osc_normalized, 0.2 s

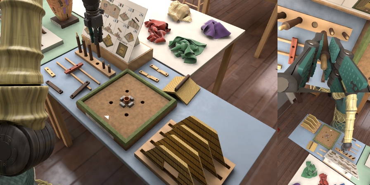R 818 -112 171, 0 0 -100, -50 -86 0, 13. Base. Camera -172 -583 877, 68 16 -72, 24 -97 0

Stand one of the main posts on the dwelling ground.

[-0.164, -0.224, 0.039, 0.000, 0.000, 0.000, 0.86, 0.000, 0.000, 0.000]
